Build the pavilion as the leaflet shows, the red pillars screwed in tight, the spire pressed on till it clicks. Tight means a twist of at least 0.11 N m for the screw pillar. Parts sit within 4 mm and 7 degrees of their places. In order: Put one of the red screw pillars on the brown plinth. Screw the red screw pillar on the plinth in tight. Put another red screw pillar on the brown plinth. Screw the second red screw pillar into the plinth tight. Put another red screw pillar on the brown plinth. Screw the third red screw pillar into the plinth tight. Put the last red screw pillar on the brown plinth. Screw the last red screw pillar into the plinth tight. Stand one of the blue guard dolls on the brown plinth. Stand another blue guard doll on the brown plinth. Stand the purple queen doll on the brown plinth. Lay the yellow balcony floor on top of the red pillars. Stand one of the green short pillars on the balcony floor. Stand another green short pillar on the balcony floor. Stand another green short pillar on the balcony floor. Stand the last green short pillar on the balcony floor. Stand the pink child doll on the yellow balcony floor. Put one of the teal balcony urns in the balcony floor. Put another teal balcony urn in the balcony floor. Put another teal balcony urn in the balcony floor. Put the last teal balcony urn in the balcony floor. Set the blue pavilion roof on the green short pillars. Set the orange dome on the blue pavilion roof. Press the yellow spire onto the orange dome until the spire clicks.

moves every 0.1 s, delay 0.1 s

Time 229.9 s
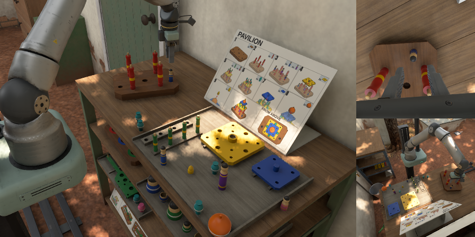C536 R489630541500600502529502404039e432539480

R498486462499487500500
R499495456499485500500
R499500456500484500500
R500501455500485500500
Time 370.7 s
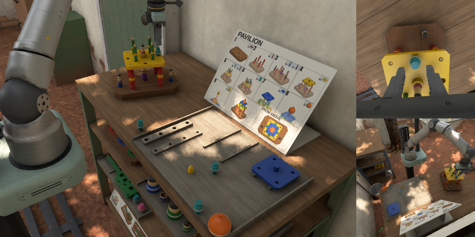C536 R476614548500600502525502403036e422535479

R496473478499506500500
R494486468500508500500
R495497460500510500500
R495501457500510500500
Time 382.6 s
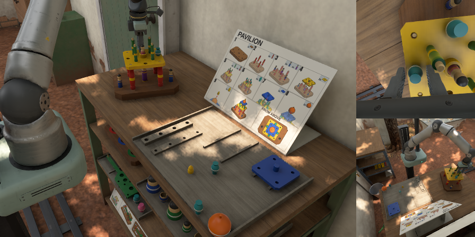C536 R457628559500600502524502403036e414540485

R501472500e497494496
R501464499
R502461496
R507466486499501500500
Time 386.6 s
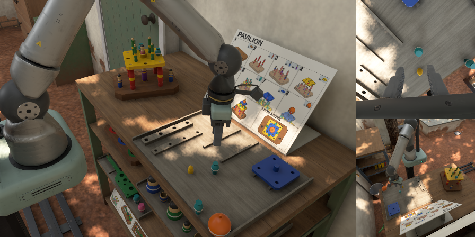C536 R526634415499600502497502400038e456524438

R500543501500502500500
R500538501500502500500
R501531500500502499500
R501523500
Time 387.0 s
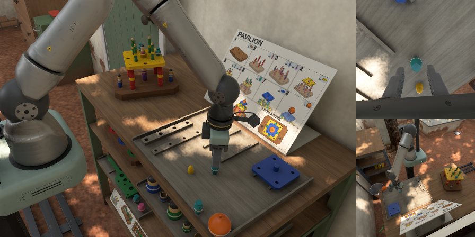C536 R526653414500600502493502400038e465532438

R500516500500501500500
R500508500
hold
hold
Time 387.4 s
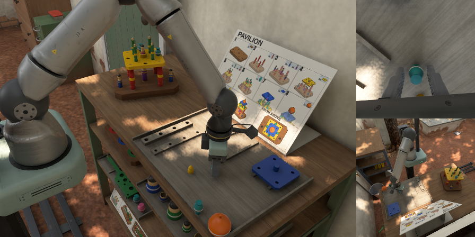C536 R526660414500600502492502400038e469536438

hold
R500500500500500500496
hold
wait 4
R500500500500500500496
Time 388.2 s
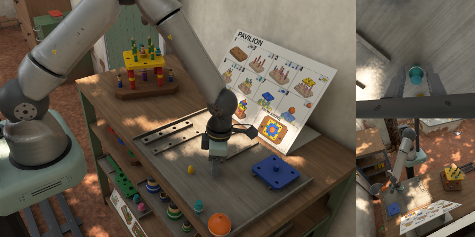C536 R526660414500600502492502400034e469536438

hold
R500500500500500500496
hold
R500500500500500500496
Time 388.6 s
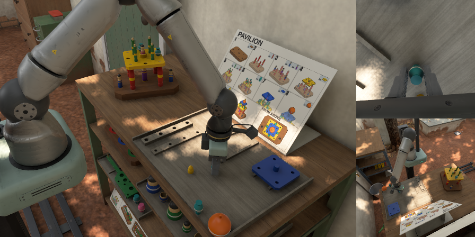C536 R526660414500600502492502400026e469536438

hold
R500500500500500500496
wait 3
R499493500
R499485500
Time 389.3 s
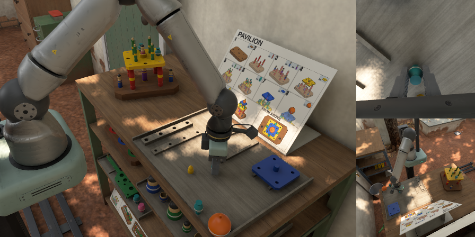C536 R526660414500600502492502400023e469536438

R499478500
R500472500e486488503
R501463500
R500457502
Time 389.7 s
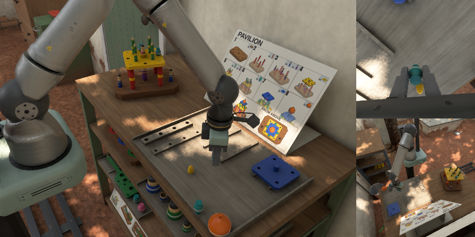C536 R526649414500600502492502400023e464531439

R496458507
R492463514500499500500
R487472525500498500500
R483480534500497501500
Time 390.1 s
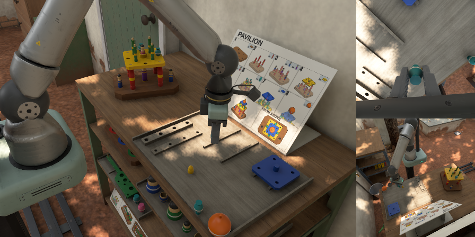C536 R524631419501600502493502400023e453523438

R481484539500497501500
R481485539500497500500
R481485537500497500500e474490506
R481486536500497500500
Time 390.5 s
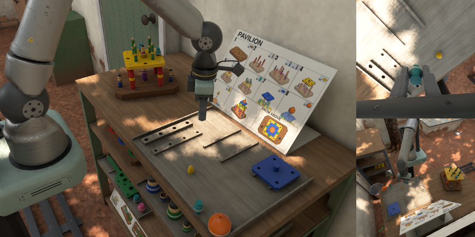C536 R515624435501600502497502400023e441517440

R481486537500497501500
R480485537500498501500
R480486537500498500500
R480486537500497500500
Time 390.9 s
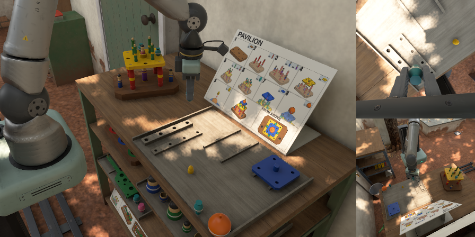C536 R506618451500600501501501400023e430513441

R480485538501497500500
R481484540501497500500
R481485540500497501500
R481486540500497501500
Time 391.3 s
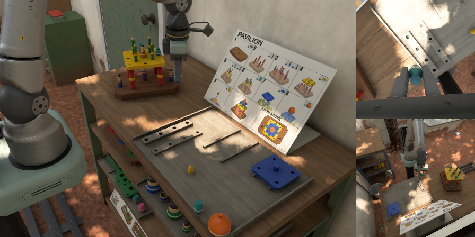C536 R497611468500600502506502400023e423510440

R480487539500497500500
R479487539500497500500
R479490539500497500500e490501509
R480493539500497500500
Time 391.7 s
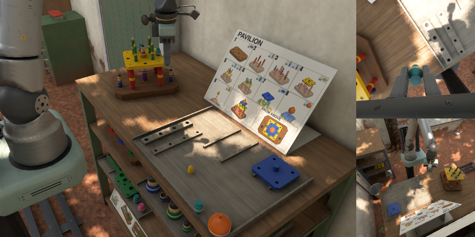C536 R488605485500600501510501401023e418510441

R479497539500496500500
R480499539501496500500
R480500540501496500500
R480501541500496500500
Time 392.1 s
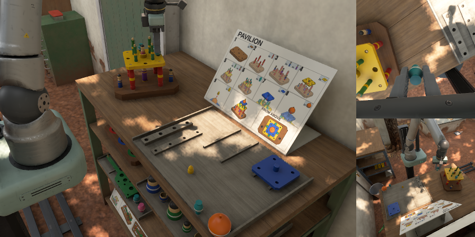C536 R478604502500600502516502401023e415511446

R481500541500496500500
R481500542500496501500
R481503540501496501500
R481509537501496500500
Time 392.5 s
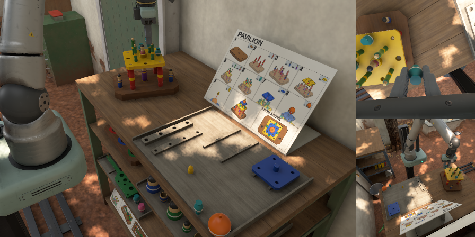C536 R469604520499600501522501402023e414515455

R486521524e495511520
R493533511500499500500
R497535503
R499530500
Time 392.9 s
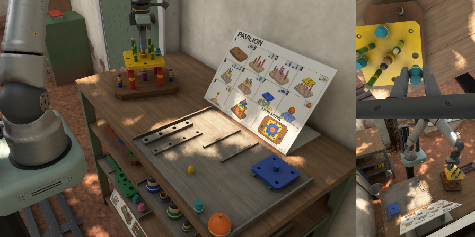C536 R464615529499600501525501403023e412520464

R500523499
R501517498
R501509499
hold
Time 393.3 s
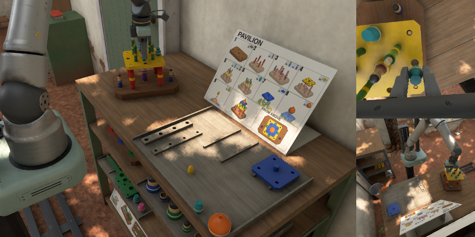C536 R464624528499600501525502403023e413523467

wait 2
R500501500
hold
R500502501
R501503501
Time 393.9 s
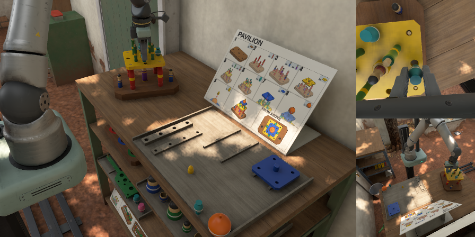C536 R464624529499600502525502403023e413523468

R501503500
R500502500
R500502500
R500502500
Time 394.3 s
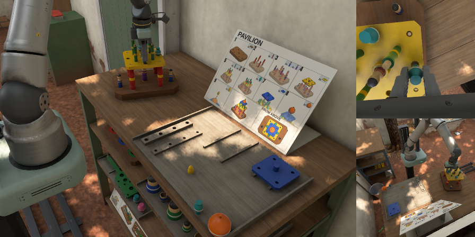C536 R464626529499600502525502403023e414523468

hold
hold
hold
R501501500
R501501501
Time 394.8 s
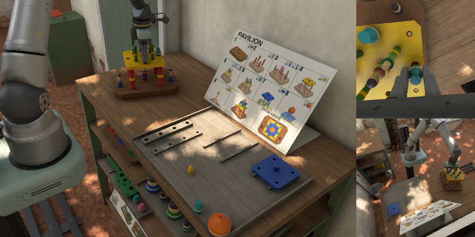C536 R464626529499600502525502403023e414523468

hold
hold
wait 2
R500499500
hold
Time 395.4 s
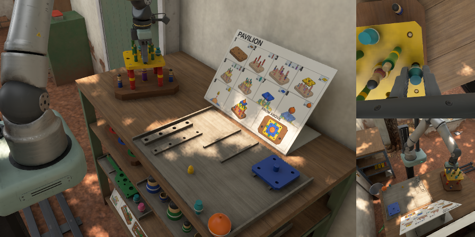C536 R464626529499600502525502403023e414524469

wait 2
R501501500
R502502501
hold
R501501500
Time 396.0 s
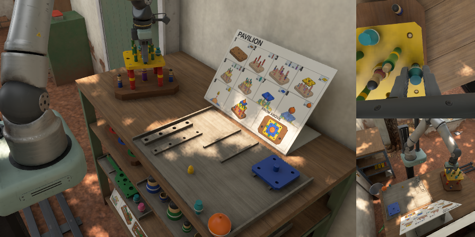C536 R465627529499600502525502403023e414524469

R500501500
R500502500
hold
hold
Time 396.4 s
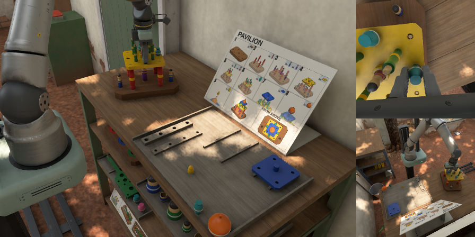C536 R465627529499600502525502403023e414524469

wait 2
R500501499
R500502499
R500502500
R500503500
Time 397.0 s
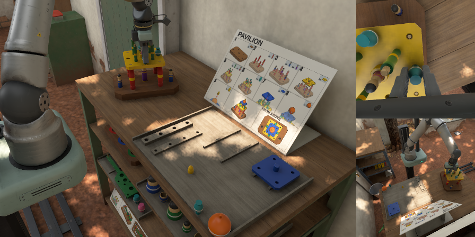C536 R465628529499600502525502403023e414524469

R500503500
hold
hold
hold
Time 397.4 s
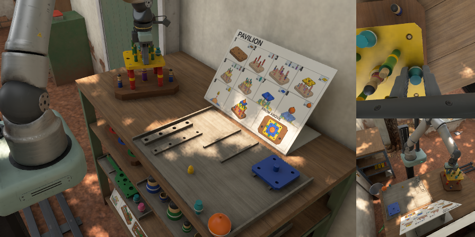C536 R465629529499600502525502403023e414525470

R500501500500500500515
R500501500500500500513
R500500500
hold
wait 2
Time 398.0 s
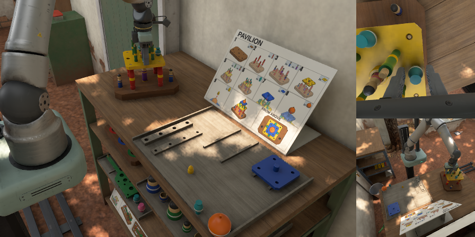C536 R465629529499600502525502403036e414525470

R500494501
R500487501
R500479500
R500472499
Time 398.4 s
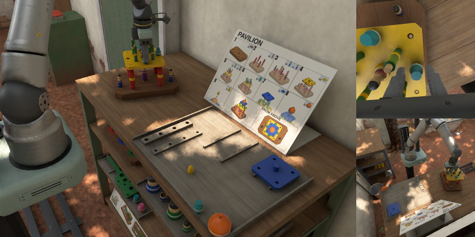C536 R465625529499600502525502403036e414524469

R500464500
R501460498
R505466486500503500500
R508476473500507500500
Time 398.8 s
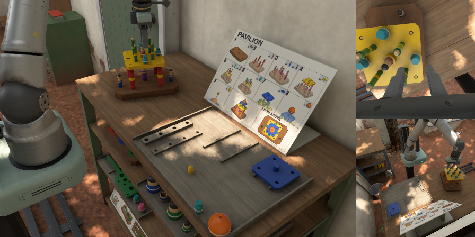C536 R465609528499600502524502403036e413520463

R510487464500508500500
R510497459500509500500
R513502457499510500500e498490479
R514502457499510500504
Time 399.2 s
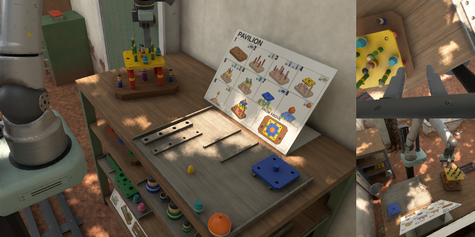C536 R470605512500600502511502401036e413514452

R514502457500510500500
R514501455500509500497
R514501455500509500500
R513501456500510500500
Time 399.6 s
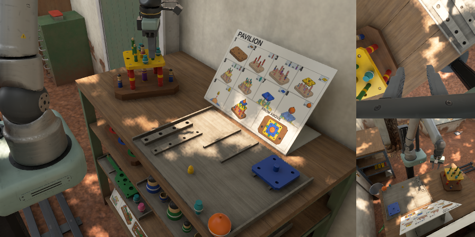C536 R477606493500600502497502400037e413510442

R512501457499510500500
R511500459499509500500
R511502459500509500500
R511505456500508500500
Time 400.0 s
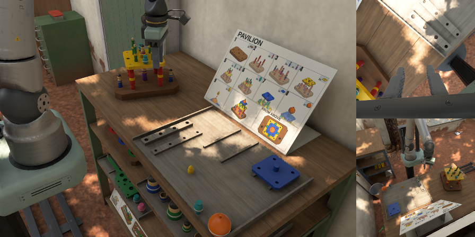C536 R483606474500600502482502402037e414507432

R513508457499507500500
R515510458499506500500
R514512457500505500500
R512511455500505500504
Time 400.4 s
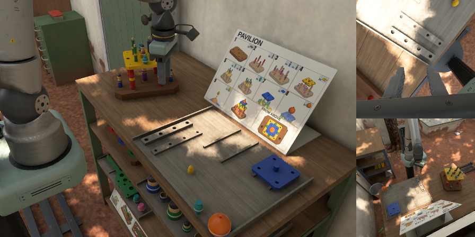C536 R489610455500600502472502404037e415506427

R510510457500506500500
R509509460500506500497e506502503
R510510461499505500500
R511512461499505500500
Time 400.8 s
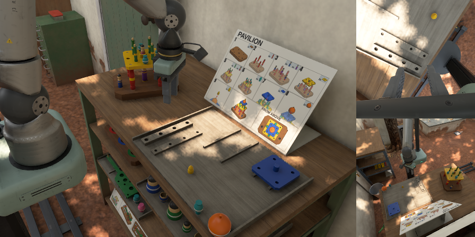C536 R494614437500600502464502407038e418507427

R512513459500506500500
R512513458500506499500
R513513458499505499500
R513513459499505500500
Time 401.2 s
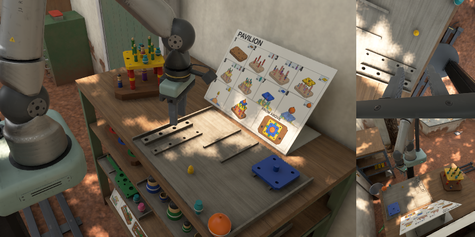C536 R499620419501600502456502410038e425509430

R513512459500506500500
R512511459500506500500
R514510459500505500500
R515509460499505500504
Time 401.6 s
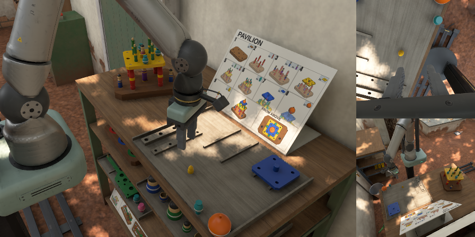C536 R505625401500600502449502414038e438513432

R514510460499506499500
R512514460500506499500
R509523467500505500497
R506532478500505500500
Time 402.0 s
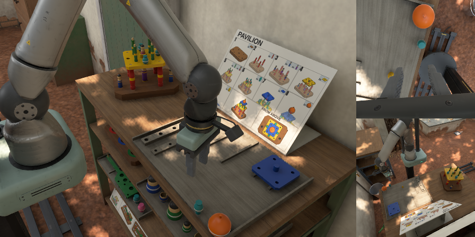C536 R512631383501600502442502419042e451519428

R503533490500504500500e525518497
R500530497500503500500
R500524500499502499500
R500516500499502499500
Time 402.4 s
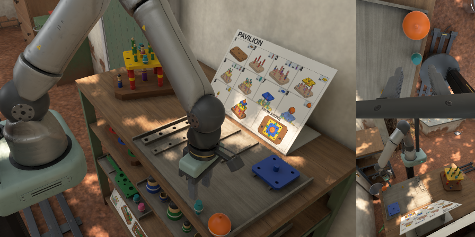C536 R513645379500600502437502422042e463527426

R500507499
R500502500
hold
hold
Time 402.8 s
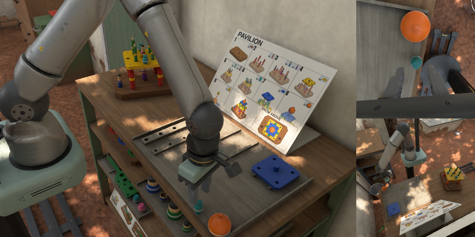C536 R513648379501600501436501423039e465529426

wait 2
R500503500
R500505500
R500508499
R501511499
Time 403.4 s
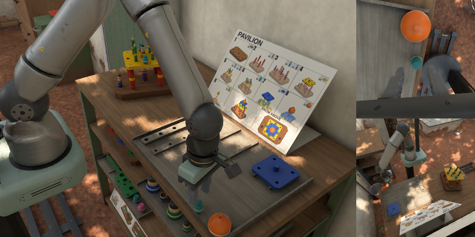C536 R513649379501600501436501423039e466529426

R501516499
R500519499
R499517499
R499512499
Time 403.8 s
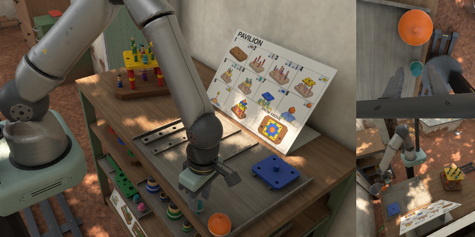C536 R513655379501600501436501423039e469532425

R499509499
R500506499
R501503500
hold
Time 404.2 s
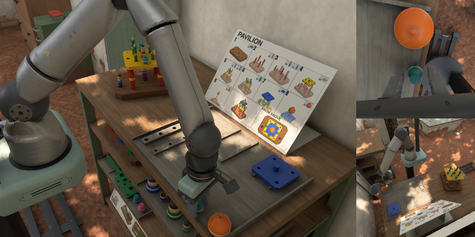C536 R513660378501600501436501423039e472534424

hold
hold
R500500500500500500496
hold
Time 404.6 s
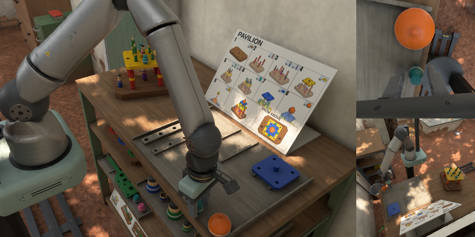C536 R513660379501600501436501423038e472535424

R500500500500500500496
hold
R500500500500500500496
hold
